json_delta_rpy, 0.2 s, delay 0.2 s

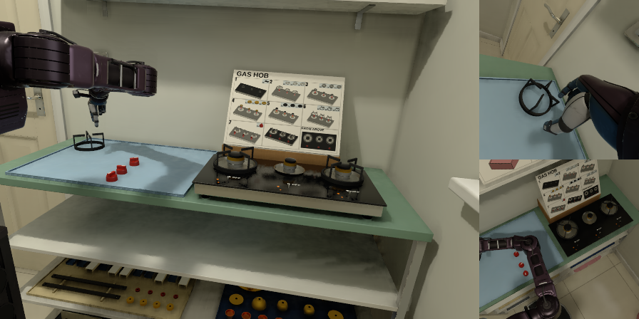R 607 41 130, 7 5 -100, 80 59 9, 35, tips 13 7 105, 13 72 105, 5 37 62, -8 34 55, -18 33 50. Base. Camera -537 -591 417, 94 5 -33, 7 -100 6

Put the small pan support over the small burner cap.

{"arm": {"position": {"x": 5.4, "y": 8.4, "z": -16.9}}}
